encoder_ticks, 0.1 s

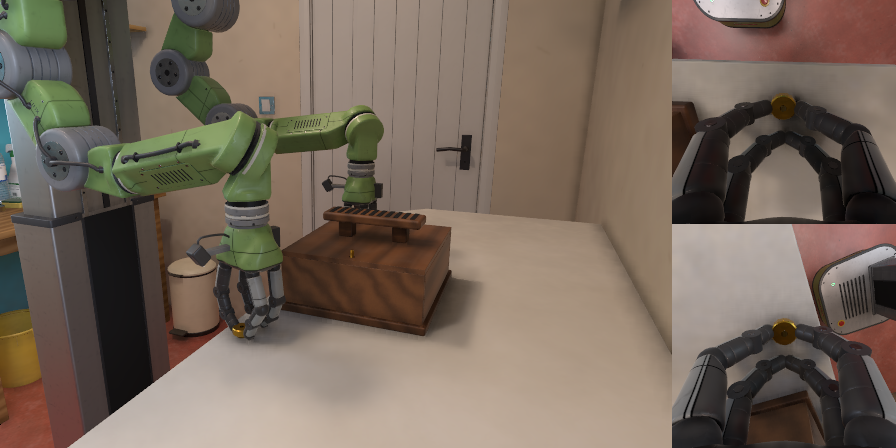R joints 2 -24 47 78 134 128 -27, 420 -206 17, -1 0 -100, -94 35 0, 18, tips 19 -16 146, 18 18 146, -18 6 146, -18 -4 146. L joints 5 -28 65 60 140 119 44, 437 228 19, 0 0 -100, 1 100 0, 19, tips 18 16 146, 18 -19 146, -18 -3 146, -18 7 146. Torso joints 847. Base. Camera 763 -740 333, -36 90 -26, 93 37 0
2065,1778,2588,2939,3575,3506,1740,18,19,-16,146,18,18,146,-18,6,146,-18,-4,146,2105,1727,2783,2734,3639,3402,2551,19,18,16,146,18,-19,146,-18,-3,146,-18,7,146,847,0,0,2048

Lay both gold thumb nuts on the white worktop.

2065,1781,2583,2938,3579,3498,1745,3,18,6,135,19,-11,132,-18,-23,127,-18,28,125,2104,1730,2776,2733,3643,3396,2556,4,18,7,143,18,-5,141,-18,11,139,-18,-8,139,848,0,0,2048
